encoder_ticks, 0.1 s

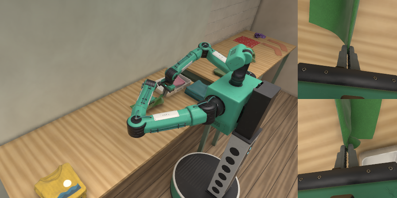R joints 101 9 -103 102 88 -77 4, 518 73 931, 18 0 -98, 98 -1 18, 5. L joints 81 62 -81 122 77 -87 -31, 519 289 928, 18 0 -98, -98 1 -18, 4. Torso joints 591. Base. Camera -303 1157 1946, 53 -58 -62, -70 -71 6
3196,2145,871,3205,3045,1176,2091,5,2964,2758,1123,3437,2927,1057,1692,4,591,0,0,2048

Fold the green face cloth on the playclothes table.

3183,2140,856,3255,3011,1181,2152,4,2934,2789,1111,3495,2889,1078,1723,0,591,0,0,2048
